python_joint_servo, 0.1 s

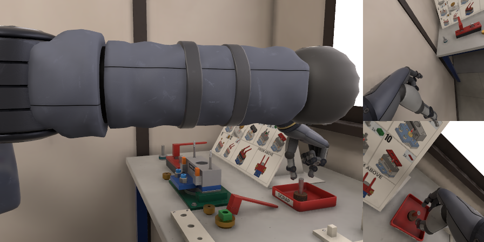R joints 89 46 -95 79 54 -72 76, 680 -343 73, 1 0 -100, 82 -58 1, 21, tips 15 22 124, 15 72 126, 6 43 72, -10 41 65, -22 40 58. L joints 11 67 20 121 70 -94 20, 442 423 181, 0 0 -100, -100 2 0, 66, tips 15 8 124, 16 -101 125, 6 -43 74, -10 -40 66, -21 -39 59. Torso joints 580. Base. Camera -73 -542 308, 79 60 -15, 60 -80 0
right.servo_j([1.558, 0.797, -1.657, 1.373, 0.951, -1.261, 1.325])
right.gripper.move(0.021)
right.move_thumb(0.015, 0.022, 0.124)
right.move_index(0.015, 0.072, 0.126)
right.move_middle(0.006, 0.043, 0.072)
right.move_ring(-0.010, 0.041, 0.065)
right.move_little(-0.022, 0.040, 0.058)
left.servo_j([0.192, 1.176, 0.357, 2.104, 1.215, -1.642, 0.345])
left.gripper.move(0.066)
left.move_thumb(0.015, 0.008, 0.124)
left.move_index(0.016, -0.101, 0.125)
left.move_middle(0.006, -0.043, 0.074)
left.move_ring(-0.010, -0.040, 0.066)
left.move_little(-0.021, -0.039, 0.059)
torso.move(0.580)
base.move(0.000, 0.000, 0.000)

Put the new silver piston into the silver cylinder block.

right.servo_j([1.572, 0.797, -1.647, 1.371, 0.962, -1.277, 1.309])
right.move_index(0.015, 0.071, 0.126)
right.move_middle(0.006, 0.043, 0.074)
right.move_ring(-0.010, 0.040, 0.066)
right.move_little(-0.022, 0.040, 0.059)
left.servo_j([0.445, 1.199, 0.003, 2.061, 1.180, -1.557, 0.413])
left.gripper.move(0.057)
left.move_thumb(0.015, 0.004, 0.124)
left.move_index(0.015, -0.097, 0.125)
left.move_ring(-0.010, -0.041, 0.066)
left.move_little(-0.021, -0.039, 0.060)
base.move(0.000, 0.000, 0.001)
